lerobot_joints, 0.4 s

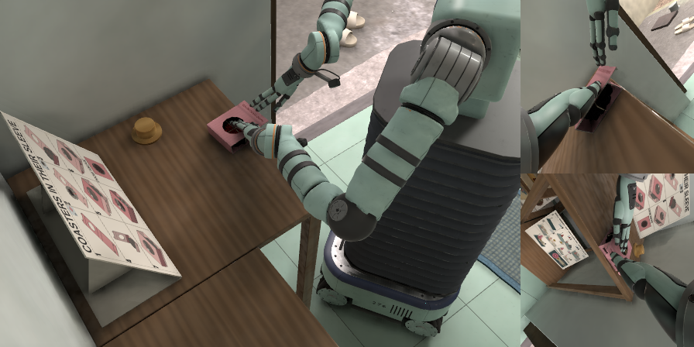R joints 63 18 -83 98 50 -92 73, 404 46 844, 19 -34 -92, 68 72 -13, 25, tips 47 87 63, 22 121 81, 4 129 85. L joints 17 54 -44 107 41 -40 26, 431 215 799, 18 -2 -98, -78 60 -15, 23, tips 39 -89 62, 22 -120 82, 4 -129 86. Torso joints 301. Base. Camera 63 1024 1906, 23 -55 -80, -93 -37 -2
{"right_j1.pos": 62.7, "right_j2.pos": 18.1, "right_j3.pos": -82.8, "right_j4.pos": 98.4, "right_j5.pos": 50.3, "right_j6.pos": -92.2, "right_j7.pos": 72.7, "right_grip.pos": 31, "right_thumb_x.pos": 47.0, "right_thumb_y.pos": 86.8, "right_thumb_z.pos": 62.9, "right_index_x.pos": 22.4, "right_index_y.pos": 120.8, "right_index_z.pos": 81.1, "right_middle_x.pos": 3.5, "right_middle_y.pos": 128.6, "right_middle_z.pos": 85.1, "left_j1.pos": 17.3, "left_j2.pos": 53.8, "left_j3.pos": -43.6, "left_j4.pos": 107.1, "left_j5.pos": 41.1, "left_j6.pos": -39.8, "left_j7.pos": 26.0, "left_grip.pos": 29, "left_thumb_x.pos": 39.3, "left_thumb_y.pos": -88.7, "left_thumb_z.pos": 62.3, "left_index_x.pos": 22.2, "left_index_y.pos": -120.3, "left_index_z.pos": 81.9, "left_middle_x.pos": 3.6, "left_middle_y.pos": -128.8, "left_middle_z.pos": 85.9, "t1.pos": 301.2, "forward.pos": 0.0, "left.pos": 0.0, "turn_left.pos": 0.0}

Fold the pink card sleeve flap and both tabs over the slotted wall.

{"right_j1.pos": 68.4, "right_j2.pos": 11.2, "right_j3.pos": -80.9, "right_j4.pos": 88.7, "right_j5.pos": 69.1, "right_j6.pos": -104.2, "right_j7.pos": 67.8, "right_grip.pos": 32, "right_thumb_x.pos": 47.0, "right_thumb_y.pos": 86.8, "right_thumb_z.pos": 62.9, "right_index_x.pos": 22.4, "right_index_y.pos": 120.8, "right_index_z.pos": 81.2, "right_middle_x.pos": 3.5, "right_middle_y.pos": 128.7, "right_middle_z.pos": 85.1, "left_j1.pos": 14.5, "left_j2.pos": 51.4, "left_j3.pos": -41.6, "left_j4.pos": 106.1, "left_j5.pos": 35.9, "left_j6.pos": -38.4, "left_j7.pos": 26.7, "left_grip.pos": 31, "left_thumb_x.pos": 40.5, "left_thumb_y.pos": -86.1, "left_thumb_z.pos": 67.0, "left_index_x.pos": 23.3, "left_index_y.pos": -121.8, "left_index_z.pos": 77.9, "left_middle_x.pos": 4.6, "left_middle_y.pos": -126.0, "left_middle_z.pos": 89.2, "t1.pos": 300.9, "forward.pos": 0.1, "left.pos": 0.0, "turn_left.pos": 0.0}
